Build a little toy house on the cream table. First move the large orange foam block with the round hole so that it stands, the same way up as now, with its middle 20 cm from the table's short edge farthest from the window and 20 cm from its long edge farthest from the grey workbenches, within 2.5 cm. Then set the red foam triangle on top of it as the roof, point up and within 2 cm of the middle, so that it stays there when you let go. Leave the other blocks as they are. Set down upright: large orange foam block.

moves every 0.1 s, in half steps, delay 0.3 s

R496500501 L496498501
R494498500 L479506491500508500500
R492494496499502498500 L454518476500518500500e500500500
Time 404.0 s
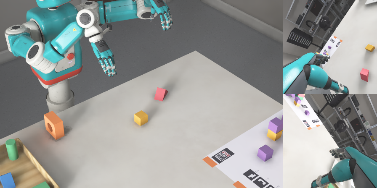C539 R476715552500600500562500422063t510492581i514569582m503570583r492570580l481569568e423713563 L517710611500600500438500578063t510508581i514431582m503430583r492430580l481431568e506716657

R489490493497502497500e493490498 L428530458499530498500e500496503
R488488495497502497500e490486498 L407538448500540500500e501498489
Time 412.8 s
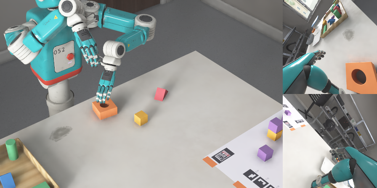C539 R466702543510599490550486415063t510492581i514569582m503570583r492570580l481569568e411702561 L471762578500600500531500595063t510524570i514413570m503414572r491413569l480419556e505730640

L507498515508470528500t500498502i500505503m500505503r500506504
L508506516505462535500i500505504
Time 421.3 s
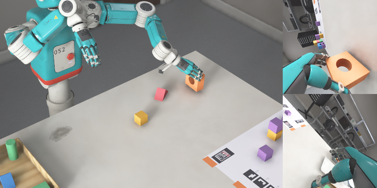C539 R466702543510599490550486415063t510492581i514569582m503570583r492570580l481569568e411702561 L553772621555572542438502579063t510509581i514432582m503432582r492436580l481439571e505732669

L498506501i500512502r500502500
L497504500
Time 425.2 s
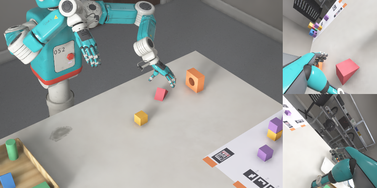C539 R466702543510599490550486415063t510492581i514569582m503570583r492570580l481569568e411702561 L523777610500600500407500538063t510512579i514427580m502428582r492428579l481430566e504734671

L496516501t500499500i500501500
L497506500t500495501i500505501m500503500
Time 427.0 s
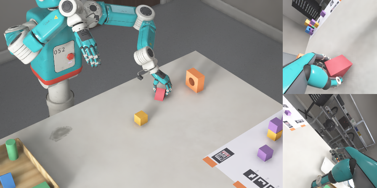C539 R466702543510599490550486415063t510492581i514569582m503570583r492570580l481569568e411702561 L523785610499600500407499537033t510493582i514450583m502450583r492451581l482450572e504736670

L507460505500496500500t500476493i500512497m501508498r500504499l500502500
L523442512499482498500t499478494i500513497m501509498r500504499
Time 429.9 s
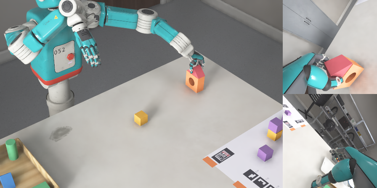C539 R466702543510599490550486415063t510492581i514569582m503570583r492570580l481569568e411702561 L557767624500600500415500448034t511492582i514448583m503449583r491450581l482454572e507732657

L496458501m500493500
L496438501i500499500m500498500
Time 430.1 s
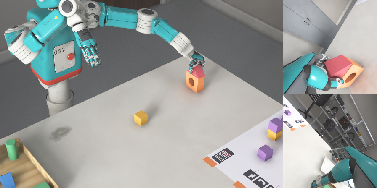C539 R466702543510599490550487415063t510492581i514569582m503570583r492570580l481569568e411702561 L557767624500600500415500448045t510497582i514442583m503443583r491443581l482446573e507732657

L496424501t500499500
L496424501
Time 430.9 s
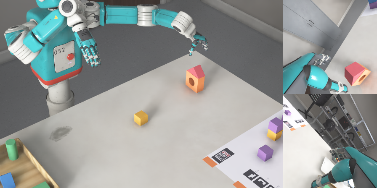C539 R466702543510599490550486415063t510492581i514569582m503570583r492570580l481569568e411702561 L557744624500600500415500448062t510505582i514433583m503433583r491433580l482434569e507723654

hold
hold
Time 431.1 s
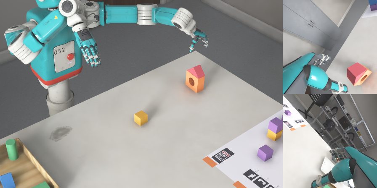C539 R466702543510599490550486415063t510492581i514569582m503570583r492570580l481569568e411702561 L557742624500600500415500448062t510505582i514433583m503433583r491433580l482434569e507723654

hold
hold
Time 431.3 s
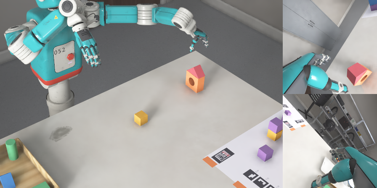C539 R466702543510599490550486415063t510492581i514569582m503570583r492570580l481569568e411702561 L557742624500600500415500448062t510505582i514433583m503433583r491433580l482434569e507723654

hold
hold
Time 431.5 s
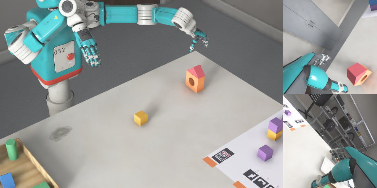C539 R466702543510599490550486415063t510492581i514569582m503570583r492570580l481569568e411702561 L557742624500600500415500448062t510505582i514433583m503433583r491433580l482434569e507723654

hold
hold
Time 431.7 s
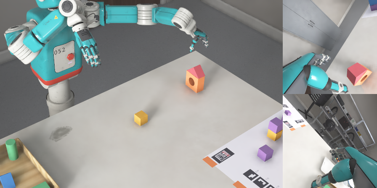C539 R466702543510599490550486415063t510492581i514569582m503570583r492570580l481569568e411702561 L557742624500600500415500448062t510505582i514433583m503433583r491433580l482434569e507723654

hold
hold
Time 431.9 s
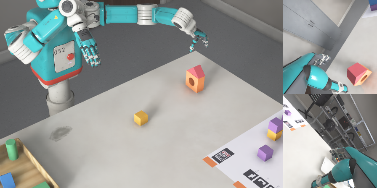C539 R466702543510599490550486415063t510492581i514569582m503570583r492570580l481569568e411702561 L557742624500600500415500448062t510505582i514433583m503433583r491433580l482434569e507723654

done
